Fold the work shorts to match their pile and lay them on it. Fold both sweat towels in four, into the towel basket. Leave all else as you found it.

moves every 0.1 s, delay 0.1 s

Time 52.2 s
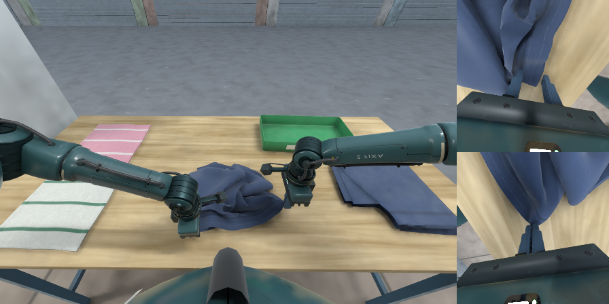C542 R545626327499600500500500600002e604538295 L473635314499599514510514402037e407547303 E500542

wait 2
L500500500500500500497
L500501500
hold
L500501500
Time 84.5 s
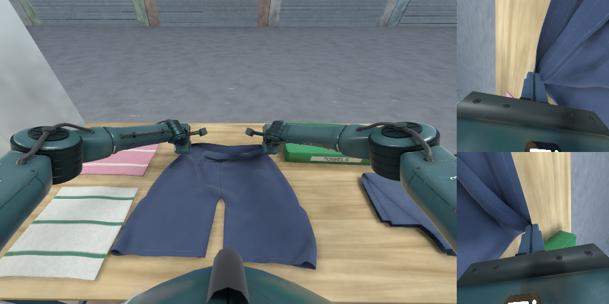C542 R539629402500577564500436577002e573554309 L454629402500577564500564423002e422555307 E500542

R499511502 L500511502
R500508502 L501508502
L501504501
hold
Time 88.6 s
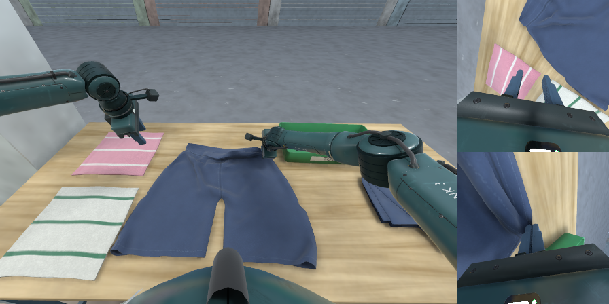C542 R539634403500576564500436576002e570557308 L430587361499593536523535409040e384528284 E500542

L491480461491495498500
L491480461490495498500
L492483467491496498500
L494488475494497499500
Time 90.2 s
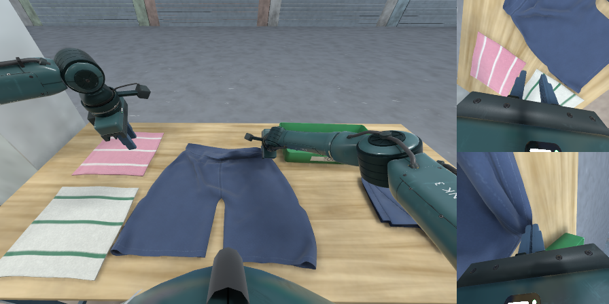C542 R539634403500576564500436576002e570557309 L431583351499596526527526407027e382526281 E500542

L521525536508506502495
L520525536509506502500
L520525536509506502495
L520524536508506502500
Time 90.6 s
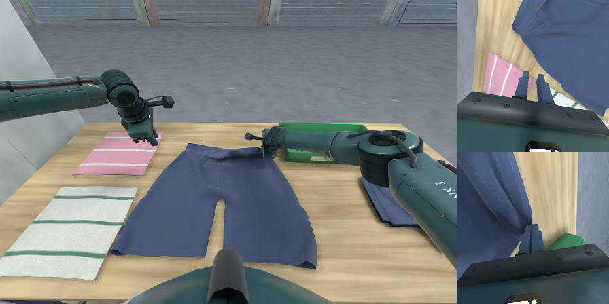C542 R539633403500576564500436576002e570557309 L440594366499593537518537409017e391530291 E500542

L521524536508506502496
L520524536509505502500e527515519
L520525535509505502500e529514518
L519526534508505502500
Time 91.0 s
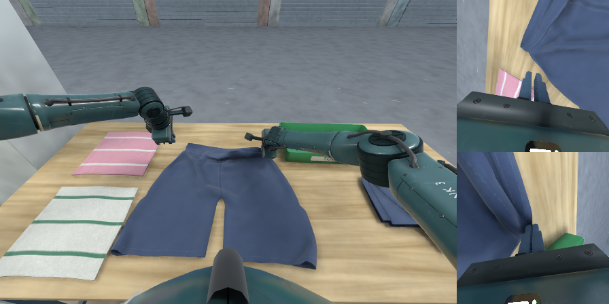C542 R539634403500577564500436577002e570557309 L448604381499588547509547412007e402536300 E500542

L517528533507505502493
L515531531506504501500
L513532529505502501500
L510528524504501501500
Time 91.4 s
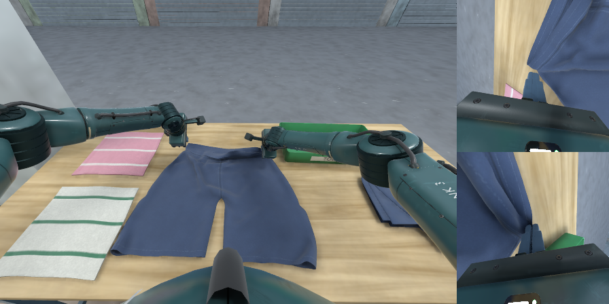C542 R539634403500576564500436576002e570557309 L455617395501583555502555417000e415545307 E500542

L508521518503501501500
L504512511
hold
hold
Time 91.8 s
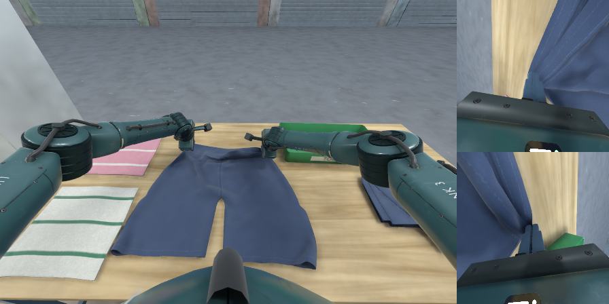C542 R539634403500577564500436577002e570557309 L459626402500581558500558419000e426554309 E500542

hold
hold
L500502501
L501504501
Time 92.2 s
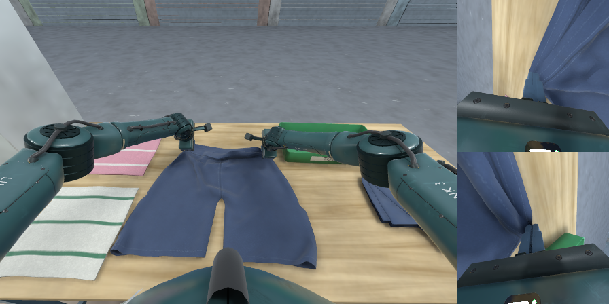C542 R539634403500576564500436576002e570557309 L459626402500581558500558419000e426554309 E500542

L501506501
L500506502
L500506502
L501506501
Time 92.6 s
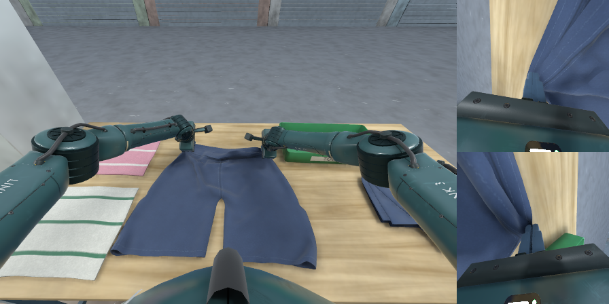C542 R539634403500576564500436576002e570557309 L459629403500581558500558419000e428556309 E500542

L501506501
L501506501
L500506501
L500506501
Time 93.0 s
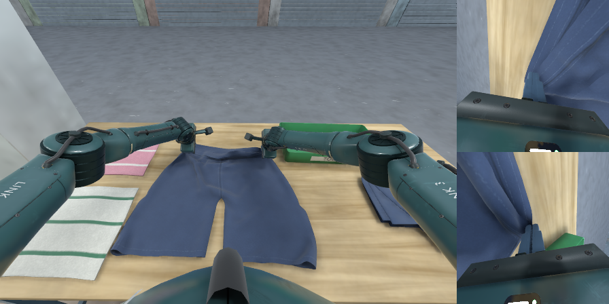C542 R539634403500576564500436576002e570557309 L459631404500581558500558419000e430558309 E500542

L500506502
L501506501
L501505501
L501505501
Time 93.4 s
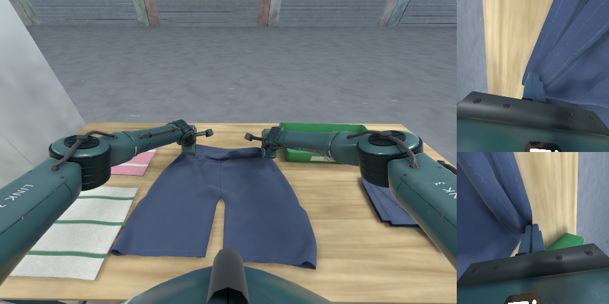C542 R539634403500576564500436576002e570557309 L459634404500581558500558419000e432560308 E500542

L500506502
L500506501
L501503501
hold
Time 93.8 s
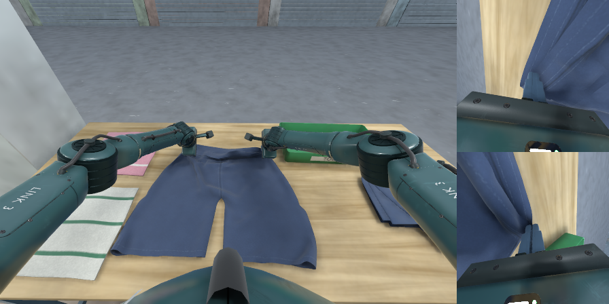C542 R539634403500576564500436576002e570557309 L459636405500581558500558419000e434562308 E500542

L500500500
hold
hold
hold
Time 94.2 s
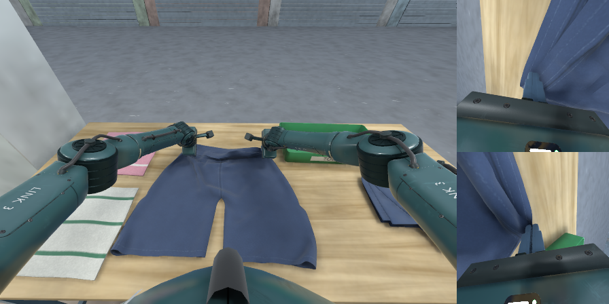C542 R539634403500576564500436576002e570557309 L459636405500581558500558419000e434562308 E500542

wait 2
L498501500
L496501500
L494501501
L492500502
L491501502
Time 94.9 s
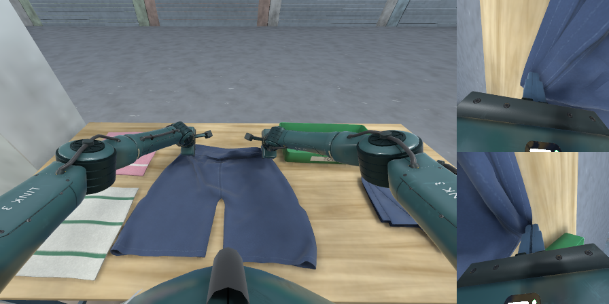C542 R539634403500576564500436576002e570557309 L458636405500581558500558419000e434562308 E500542

L491501502
L492501502
L491501502
L491501501
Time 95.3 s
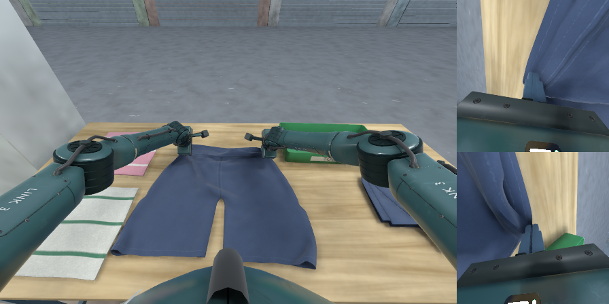C542 R539634403500576564500436576002e570557309 L454636406500581558500558419000e433562308 E500542

L490501501
L491501502
L492501502
L493501501
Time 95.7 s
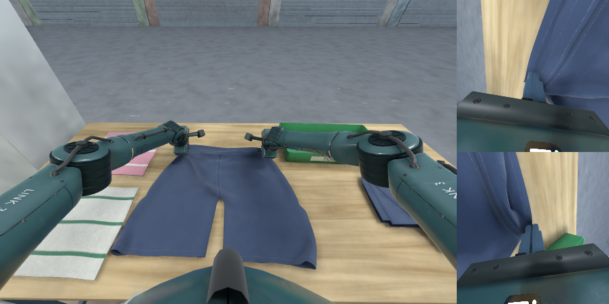C542 R539634403500576564500436576002e570557309 L451636406500581558500558419000e431563308 E500542

L495501501
L497501501
hold
hold
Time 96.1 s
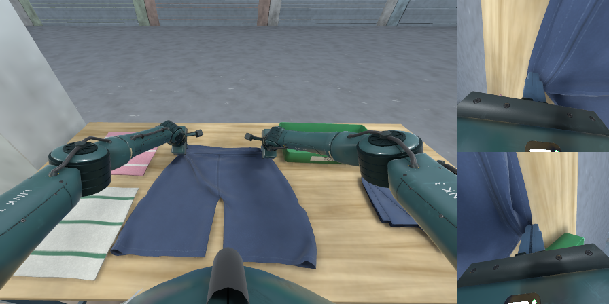C542 R539634403500576564500436576002e570557309 L449636407501581558500558419000e431563307 E500542

L500492499
L501481497
L501469494
L501463488499499499510
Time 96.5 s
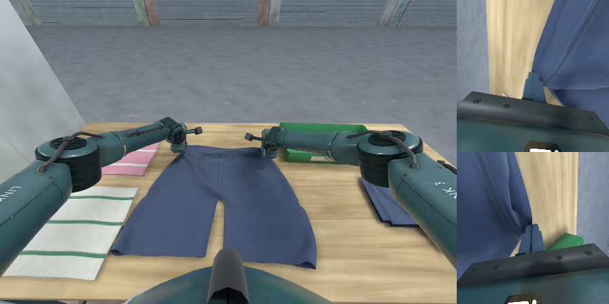C542 R539634403500577564500436577002e570557308 L449630406500581558500558419000e427560307 E500542

L497463480496496498500e468468496
L494465474493494496517e468469493
L491468470492493495500e468473490
L491472467492492495506e469478487
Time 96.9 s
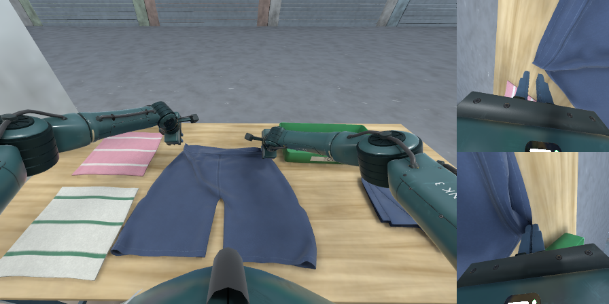C542 R539634403500576564500436576002e570557309 L448615397500585553508553416017e414548306 E500542

L493476464492491496500e472480487
L495481460492491496500e475482486
L497488456492491497500
L498491454491490497505
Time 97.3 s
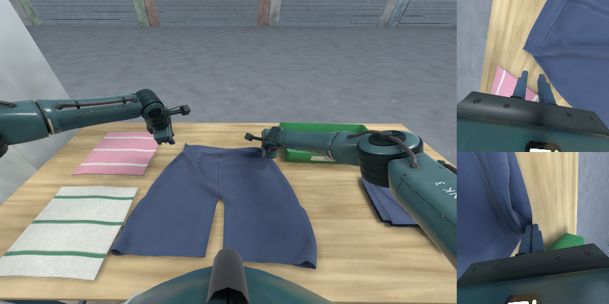C542 R539633403500576564500436576002e570557309 L445605381499590544521544413021e402539300 E500542

L499493453491490497500
L500494453491490497500
L500494453491490497500
L500494452491490497505e484492486
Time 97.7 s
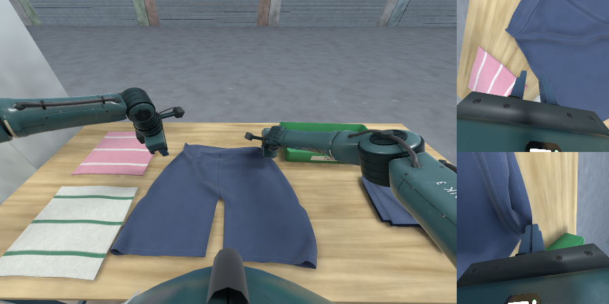C542 R539633403500576564500436576002e571557309 L444602361497594533536532412026e393535294 E500542

L500494453491490497500e485492486
L500494452491490498500e487494487
L500495452491490498500e488496487
L501493452491489497505
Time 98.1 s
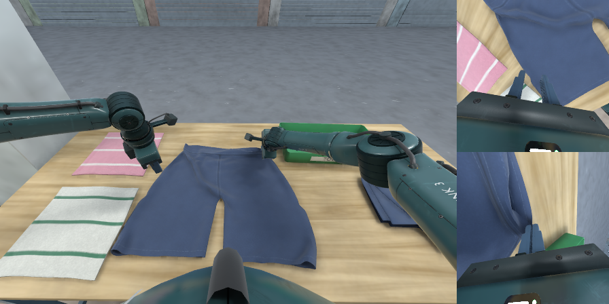C542 R539634403500577564500436577002e570558309 L444600341496598522549521415031e387533288 E500542

L501494452491489497500
L500493453491490497500
L500493453491490497500
L501493453491490497504
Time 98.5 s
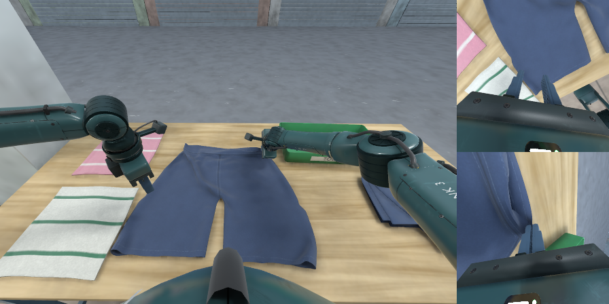C542 R539634403500577564500436577002e570557308 L444597321497600510562509422036e381532282 E500542

L501495461493492498500e491497487
L501497472494494499500
L501498485
hold
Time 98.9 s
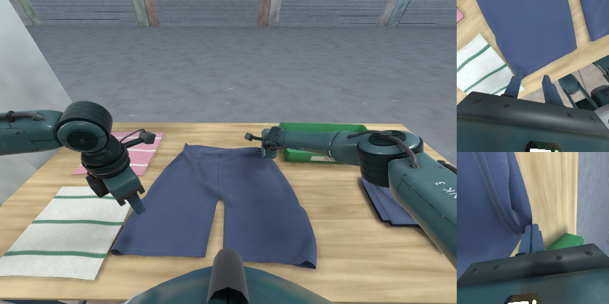C542 R539633403500576564500436576002e570557309 L444595307499600501570501429040e377532276 E500542

hold
hold
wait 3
B500499501
B499498502
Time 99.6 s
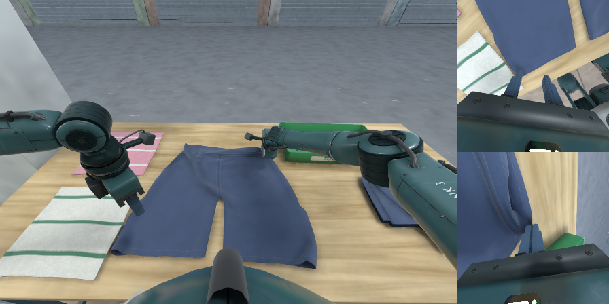C542 R539633403500576564500436576002e570557309 L444594306499600500570501429040e377532276 E500542

R501500500500501500500 L500500500 B499497503
B499496503
B499495504
R500500500500501500500 B499494505
